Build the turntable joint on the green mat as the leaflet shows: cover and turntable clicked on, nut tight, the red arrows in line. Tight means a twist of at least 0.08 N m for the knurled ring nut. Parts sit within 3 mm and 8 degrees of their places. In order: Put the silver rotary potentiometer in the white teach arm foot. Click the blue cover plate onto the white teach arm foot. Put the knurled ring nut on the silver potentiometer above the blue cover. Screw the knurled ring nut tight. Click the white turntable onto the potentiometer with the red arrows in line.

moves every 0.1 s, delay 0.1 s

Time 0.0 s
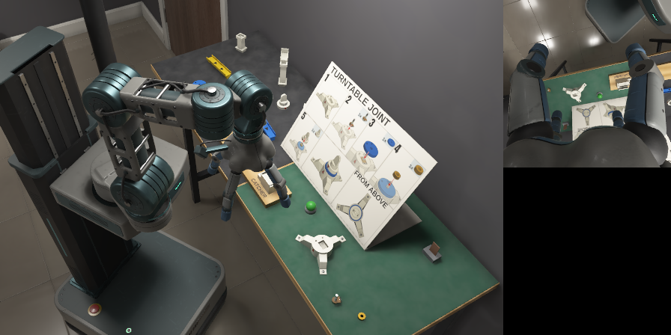C549 R496721430500600500550500587160t500407658i593500658m500593658r407500658e433665440

hold
B502500494
B508500479
B515499461
R501501498 B520499448
B522499446
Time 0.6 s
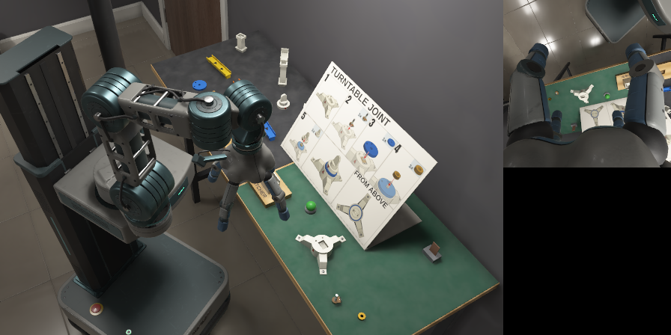C549 R496721420500600500557500582160t500407658i593500658m500593658r407500658e433665436

R499500499 B519499454
B513500468
R499499501
R500499503
hold
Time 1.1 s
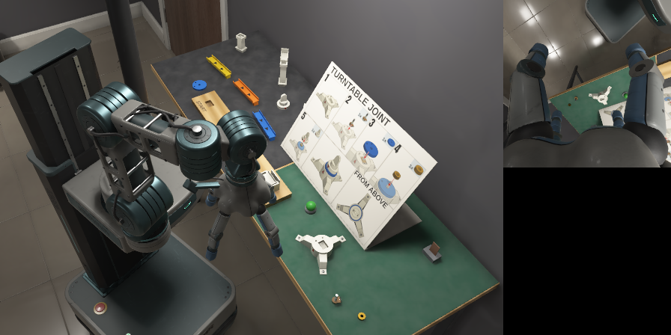C549 R494721404500600500566500575160t500407658i593500658m500593658r407500658e433665426

hold
hold
R500500500
hold
hold
R507502498t500507500i493500500m500493500r507500500e505502523
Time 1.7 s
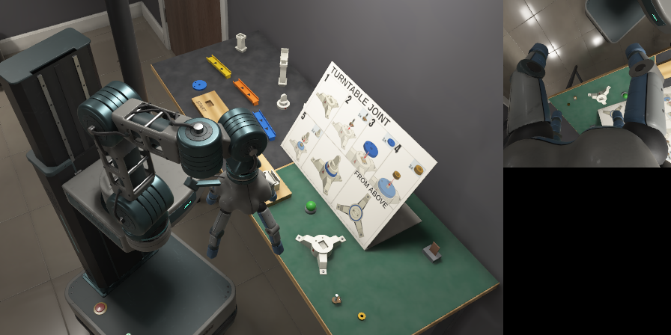C549 R494721405500600500566500575160t500407658i593500658m500593658r407500658e433665427

R511504497500499500500t500512500i488500500m500488500r512500500e510504546
R512505500500498500500t500511500i489500500m500489500r511500500e514504549
R511504500499497500500t500511499i490500499m500490499r510500499e517502535
R521507495499496500500t500511500i489500500m500489500r511500500e523499512
R536513492499493500500t500511500i489500500m500489500r511500500e530497492
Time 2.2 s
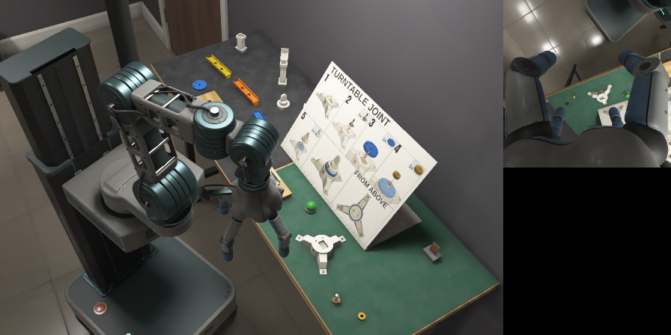C549 R499725403500600501564499577140t500421658i580500658m500580658r420500658e440665442

R546522488499492500500t500512500i489500500m500489500r511500500
R549526488499492500500t500511500i489500500m500489500r511500500
R550526489499491499500t500512500i489500500m500489500r511500500
R549527488499491499500t500512500i489500500m500489500r511500500
R548529488499491499500t500512500i489500500m500489500r511500500
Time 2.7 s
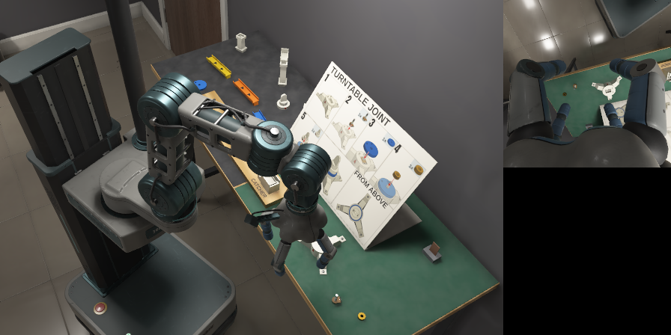C549 R524736397499600501551500586101t500442658i562500658m500562658r438500658e460665433

R547532489499491499500t500512500i488500500m500488500r512500500
R545536491499491498500t500512500i488500500m500488500r512500500
R538541492499492498500t500512500i488500500m500488500r512500500
R526544494499492499500t500513500i487500500m500487500r513500500
R516543495499493499500t500513500i487500500m500487500r513500500
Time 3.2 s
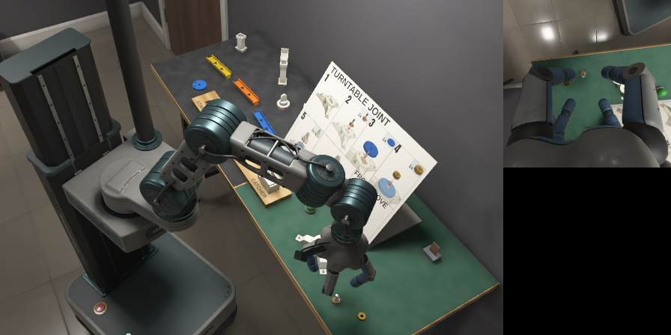C549 R544752392499600500539500592068t500459658i546500658m500546658r454500658e482673424

R507533497t500506500i487500500m500487500r513500500
R502522499500498499500t500506500i488500500m500488500r512500500
R500510501t500505499i494500498m500494498r507500498
Rt500502500i498500500m500498500r502500500
R500500500t500501500i498500500m500498500r502500500
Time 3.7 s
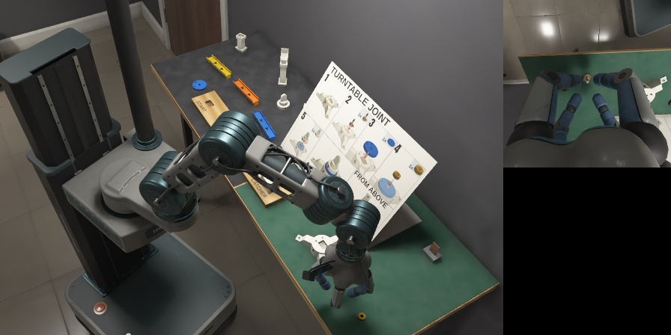C549 R548767391499600500532500595035t500474657i528500657m500528657r472500657e488678421

hold
hold
R500505500
R500512501
R500516501
R500516501
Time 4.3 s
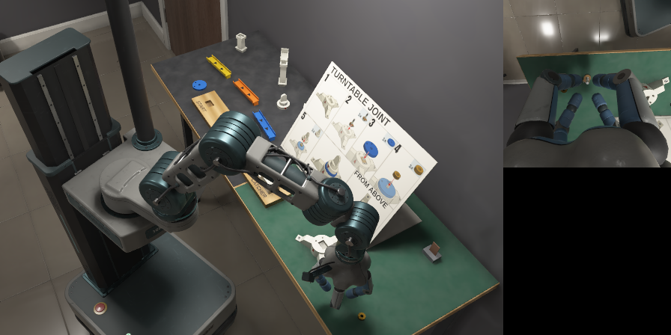C549 R548769391500600500532500595033t500474658i527500658m500527658r474500658e488679421

R500513500
R500510499
R500506499
hold
hold
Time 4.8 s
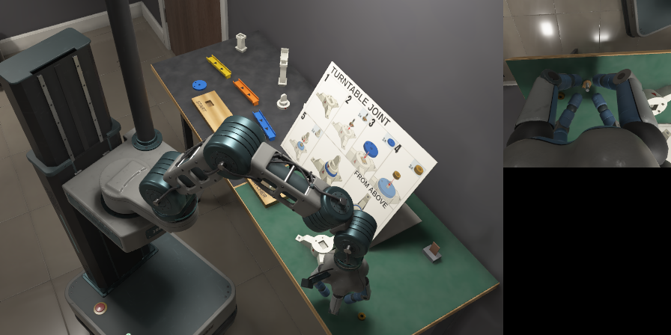C549 R549776391500600500532500595033t500474658i526500658m500527658r474500658e490680420

Rt500503500i497500500m500497500r503500500
Rt500505500i495500500m500495500r505500500
Rt500505500i495500500m500495500r505500500
Rt500505500i495500500m500495500r505500500
Rt500505500i495500500m500495500r505500500
Rt500505500i495500500m500495500r505500500
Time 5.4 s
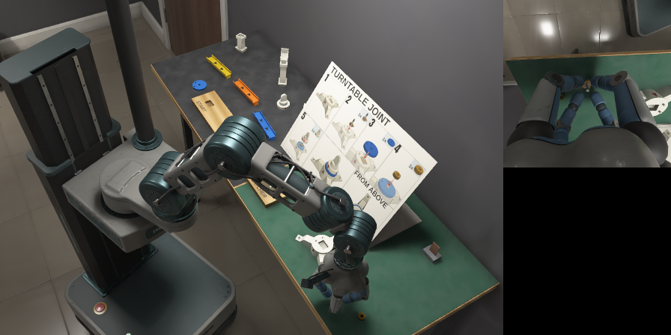C549 R549776391500600500532500595024t500479658i522500658m500522658r478500658e490680420

Rt500505500i495500500m500495500r505500500
Rt500505500i495500500m500495500r505500500
Rt500506500i495500500m500495500r505500500
Rt500506500i495500500m500494500r506500500
Rt500506500i494500500m500494500r506500500
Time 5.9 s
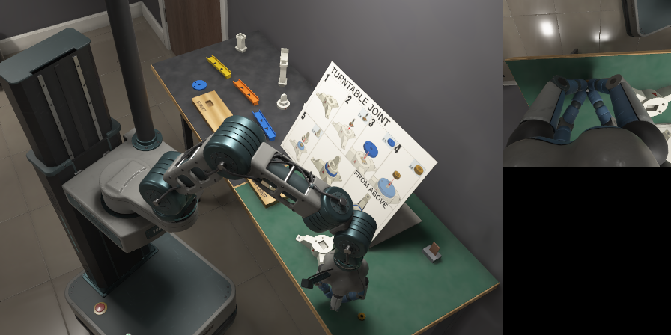C549 R549776391500600500532500595007t500488658i514500658m500514658r486500658e490680420

Rt500502499i494500499m500496499r506500499
Rt500504498i496500498m500496498r505500498
Rt500507496i493500495m500491495r508500495
Rt500508496i490500494m500488493r509500494
Rt500506497i492500496m500491495r506500496
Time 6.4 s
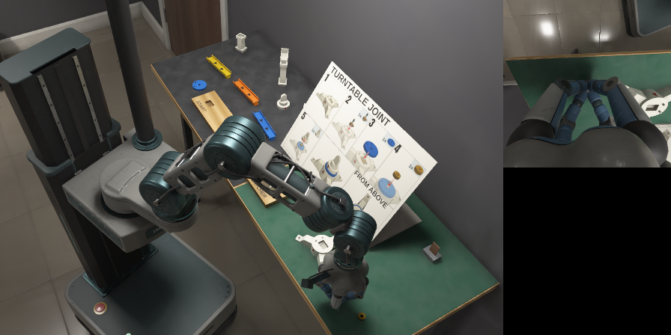C549 R549776391500600500532500595002t500490658i511500658m500512658r490500658e490680420

Rt500505497i493500496m500492496r505500497
hold
hold
R500492500500501500500
R500482501500504500500
